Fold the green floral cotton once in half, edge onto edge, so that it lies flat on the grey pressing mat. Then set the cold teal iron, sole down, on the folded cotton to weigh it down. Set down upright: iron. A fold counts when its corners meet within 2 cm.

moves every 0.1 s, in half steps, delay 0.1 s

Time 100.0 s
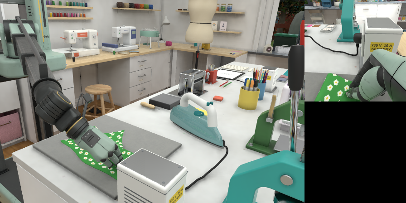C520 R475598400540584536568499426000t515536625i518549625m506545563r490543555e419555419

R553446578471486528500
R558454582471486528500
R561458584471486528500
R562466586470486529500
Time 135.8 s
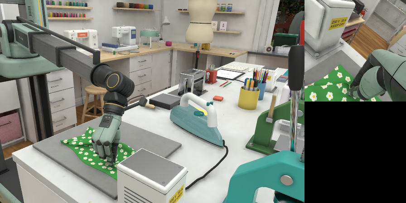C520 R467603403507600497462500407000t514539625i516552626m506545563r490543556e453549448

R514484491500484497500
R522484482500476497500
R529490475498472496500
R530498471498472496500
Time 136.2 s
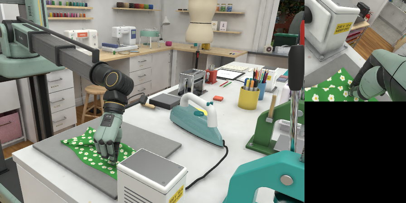C520 R469601402507600498468500405000t514539625i516552626m506545563r490543556e453548447

R529502469498472496500
R522504474498478496500
R515502481500484497500
R510500490
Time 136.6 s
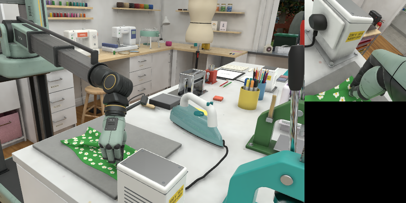C520 R474601396510600499484500401000t514539625i516552626m506545563r490543556e453548443

hold
hold
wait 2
R495502490500494500500
R490504482499488499500
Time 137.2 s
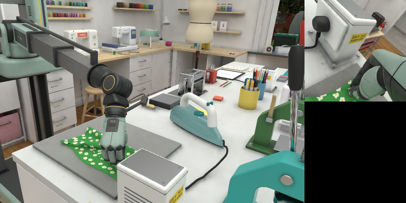C520 R475601396510599499487500401000t514539625i516552626m506545563r490543556e453548442

R487506476500486500500
R489504479500486500500
R492502485
hold
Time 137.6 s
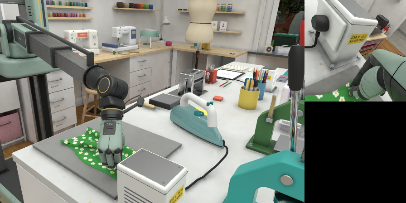C520 R474602393510599500494500400000t514539625i516552626m506545563r490543556e450549439

hold
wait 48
Rt501511497i501491497r500500501
Rt501503498i500499499m500499504r500499504
Rt501493499i499509500m500499509r500500507
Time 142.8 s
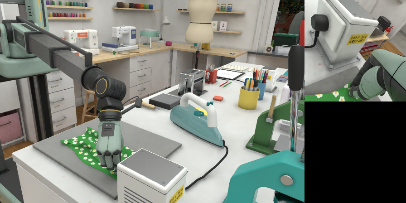C520 R473602392510599500496500400000t514539625i516552626m506545563r490543556e449549438

Rt501489499i499513499m500500508r500498509
Rt501488499i499513499m500500507r500498507
Rt500493500i499508500
Ri499503500
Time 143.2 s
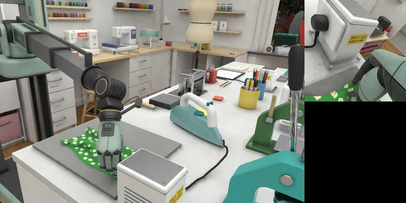C520 R473602392510599500496500400010t515529624i516564625m506544573r490540565e449549438

hold
Ri500499500
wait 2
R498498482
R497494465
R499474458
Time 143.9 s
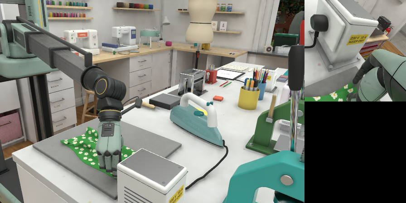C520 R473602391510599500496500400012t515528624i515565625m506544574r490540566e449549437

R498452468500498500500
R490430496500494500500
R478424526499488501500
R464440565499478504500
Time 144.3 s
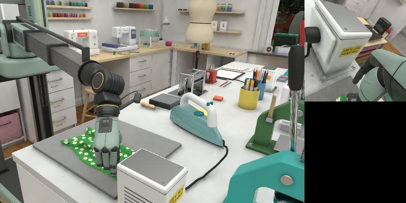C520 R472595387510599500497500400012t515528624i515565625m506544574r490540566e449544432

R451460594497470506500
R444478612499466507500
R440486619499464507500
R440486619499464507500
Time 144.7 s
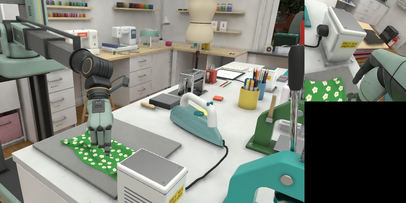C520 R465588401507600500513499401012t515528624i515565625m506544574r490540566e439537444

R440488619499464507500
R440488619499464507500
R443488616499464507500
R448488602500468506500
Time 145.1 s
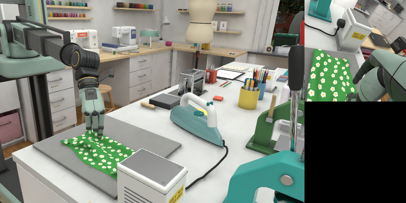C520 R455587421503600500533499406012t515528624i515565625m506544574r490540566e426535462

R459490582500474506500
R473494552
hold
hold
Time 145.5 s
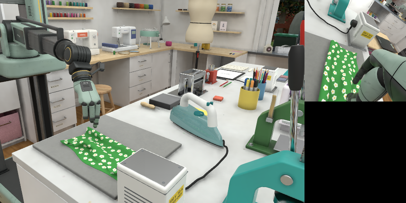C520 R448585433500600500546499411012t515528624i515565625m506544574r490540566e416534474

hold
hold
R513518495500488500500
R525538491500478500500
R538558486500466500500
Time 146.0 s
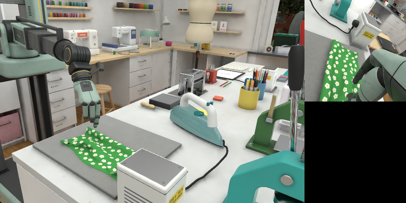C520 R449586434500600500549500413012t515528624i515565625m506544574r490540566e415534475

R540568483500464500500
R532568486500470500500
R518564490
R497548489
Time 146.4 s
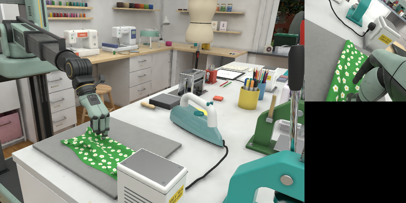C520 R455597431500600500564500423012t515528624i515565625m506544574r490540566e418542469

R480534484
R465518478
R461508474
R458502474
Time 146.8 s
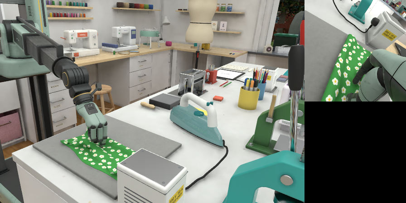C520 R452603429500600500565500424012t515528624i515565625m506544574r490540566e416548467

R457500473
R457498473
R457498473
R457498473
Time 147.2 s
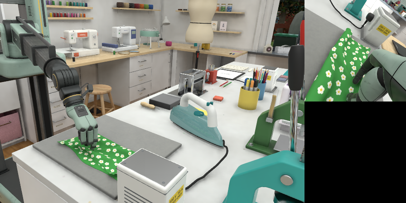C520 R445603425500600500565500424012t515528624i515565625m506544574r490540566e410549463

R458494472
R467476471
R475454468
R485434469
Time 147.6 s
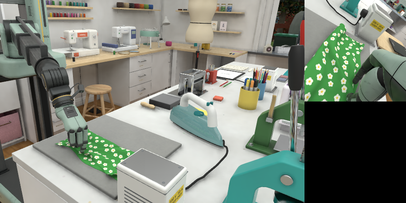C520 R438601420500600500565500424012t515528624i515565625m506544574r490540566e404548459

R492428471
R497446480
R500468489
R501488496
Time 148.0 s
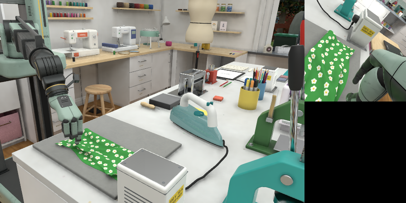C520 R437591416500600500565500424012t515528624i515565625m506544574r490540566e403539455

hold
hold
hold
R497506503500490500500
R493514504500478500500
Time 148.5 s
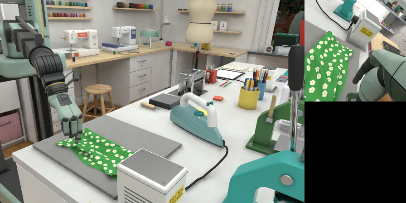C520 R437590415500600500565500424012t515528624i515565625m506544574r490540566e403538455

R488524507500466500500
R483530509501460499500
R482532510501456499500
R485534510501458499500
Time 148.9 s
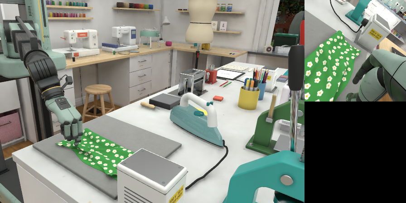C520 R435594417500600500578500437012t515528624i515565625m506544574r490540566e399540453

R490538507500470500500
R495540506
R504532507
R513520512500498500500
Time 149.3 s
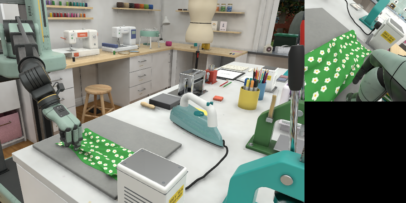C520 R433600418500600500587500450012t515528624i515565625m506544574r490540566e395546450

R520508514
R522502515
R520500514
R519498512
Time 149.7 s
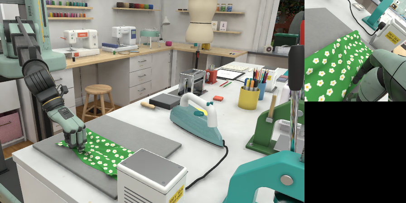C520 R436602420500600500587500451012t515528624i515565625m506544574r490540566e397548451

R514498508
R509498505
hold
hold
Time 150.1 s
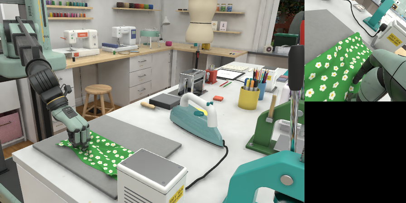C520 R438602422500600500587500451012t515528624i515565625m506544574r490540566e399548453

R500500500
hold
R497496494t500496500i500504500
R490488488t500493500i500508500
R488476486500504500500t500490500i500511500
R490460493500512500500t500489500i500512500
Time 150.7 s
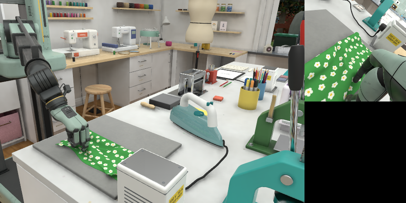C520 R438601421500600500587500451019t515523624i515570625m506544574r490540566e399548452

R500456508500518500500t500490500i500509500
R514460526500516500500t500494500
R525474540500512500500
R535486547
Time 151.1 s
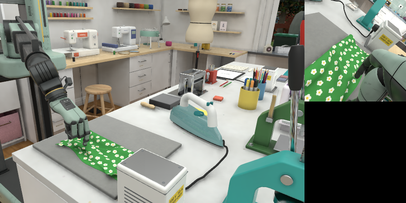C520 R438595422500600500583500444035t515513624i515581625m506544574r490540566e399542455

R540496551
R541504552
R534514546
R524524530
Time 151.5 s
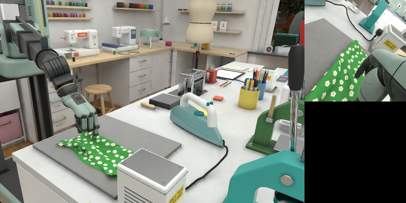C520 R444594431500600500581500442035t515513624i515581625m506544574r490540566e404541463

R512530517
R506532505
R503528503
hold
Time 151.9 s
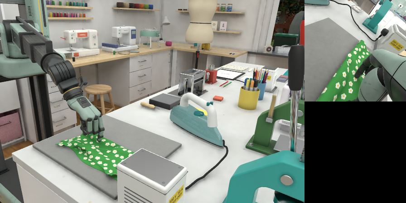C520 R446599434500600500582500442035t515513624i515581625m506544574r490540566e407545466

hold
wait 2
R501506501
R503512503499500499500
R509514505
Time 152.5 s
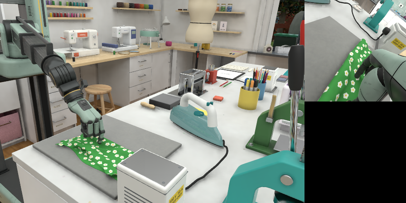C520 R446601434500600500582500442035t515513624i515581625m506544574r490540566e407547466

R513510509
R517506511499500499500
R519502512
R519500512
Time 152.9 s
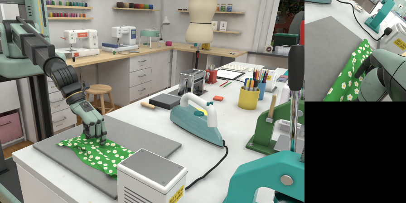C520 R448603435501600499582499442035t515513624i515581625m506544574r490540566e408549468

R519500512
R519500512
R517500511
R512498508
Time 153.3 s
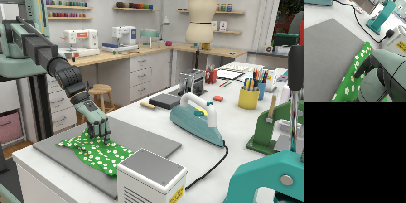C520 R451603437501600499582498442035t515513624i515581625m506544574r490540566e410549469

hold
hold
hold
R507500504
R514500508
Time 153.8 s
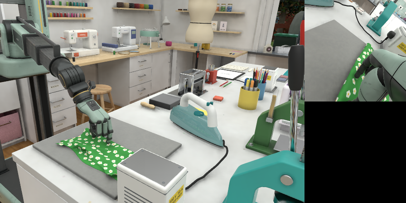C520 R453603438501600499582498442035t515513624i515581625m506544574r490540566e412549470

R520502511
R520502511
hold
hold
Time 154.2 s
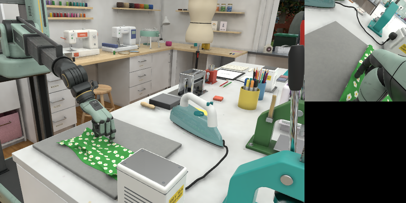C520 R455603440501600499582498442035t515513624i515581625m506544574r490540566e414549472

hold
hold
R506496503
R511488505
R514466502
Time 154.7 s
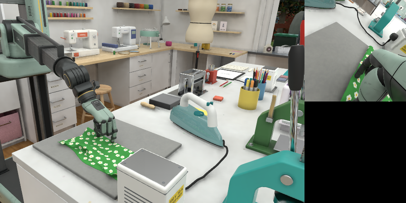C520 R456603440501600499582498442035t515513624i515581625m506544574r490540566e415549472

R514448491
R524450462
R539466432
R551486408
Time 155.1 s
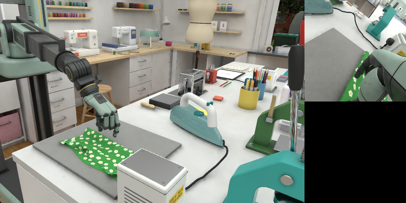C520 R459596438501600499582498442035t515513624i515581625m506544574r490540566e417544471

R559496396
R559500393
R556506399
R543518422
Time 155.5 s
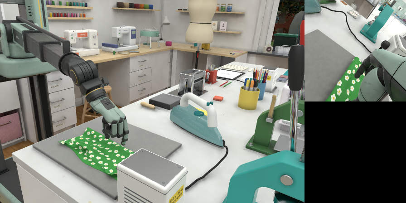C520 R467595424501600499582498442035t515513624i515581625m506544574r490540566e426543456

R528530450
R516538477
R511538491
R513528501
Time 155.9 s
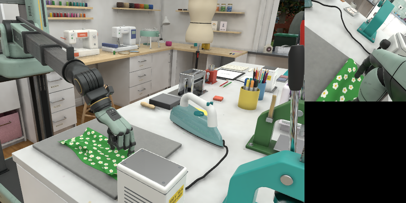C520 R473600413501600499582499442035t515513624i515581625m506544574r490540566e432546446

R517516505
R522506509
R524502509
R524500509
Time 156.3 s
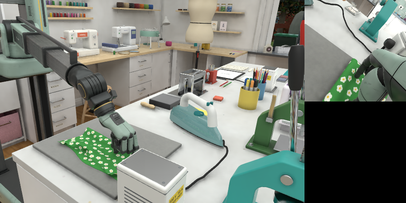C520 R476603414501600499582498442035t515513624i515581625m506544574r490540566e434550446

R524500509
R522498509
R522498509
hold
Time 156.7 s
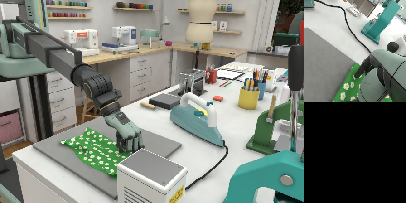C520 R480603415501600499582498442035t515513624i515581625m506544574r490540566e438550447

hold
hold
hold
R507500498
R513500498
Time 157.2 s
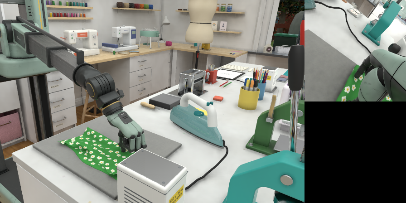C520 R481603416501600499582498442035t515513624i515581625m506544574r490540566e440550448

R517500497
R518500495
R518500495
R517500497
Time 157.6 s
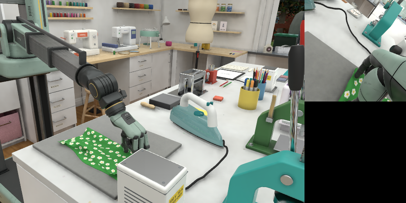C520 R484603416501600499582498442035t515513624i515581625m506544574r490540566e442550447

hold
hold
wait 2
R507500493
R512498490
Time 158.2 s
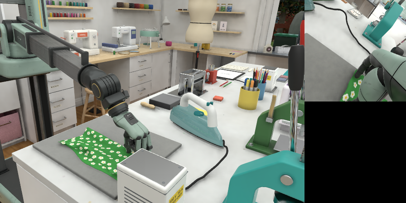C520 R486603415501600499582498442035t515513624i515581625m506544574r490540566e444550447

R515488487
R511474491
R497454500
R481444512
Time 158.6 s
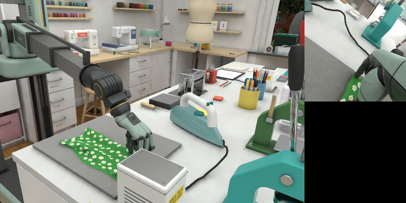C520 R488602414501600499582498442035t515513624i515581625m506544574r490540566e446549445

R449452534
R418472552
R396490567
R385496573
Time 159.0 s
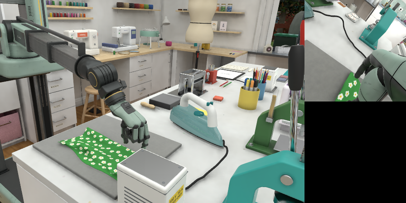C520 R484595416501600499582498442035t515513624i515581625m506544574r490540566e440542449

R384498574
R382500576
R384500574
R388500573
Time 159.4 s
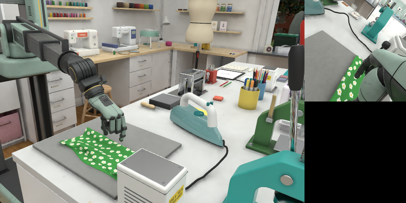C520 R463595430502600498582498442035t515513624i515581625m506544574r490540566e421542462

R407508561
R429518546
R457532525
R479540513
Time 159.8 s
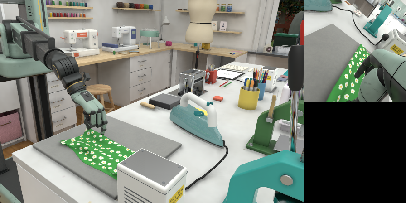C520 R447596440502600498582498442035t515513624i515581625m506544574r490540566e406543473

R496540507
R506532508
R513520512
R517510514
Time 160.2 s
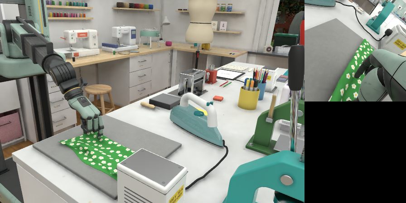C520 R444602442501600499582498442035t515513624i515581625m506544574r490540566e404548475

R519504515
R519500515
R519500515
R519500515
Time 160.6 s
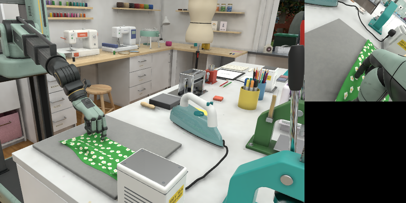C520 R447603445501600499582498442035t515513624i515581625m506544574r490540566e406549477

hold
hold
R501498501
hold
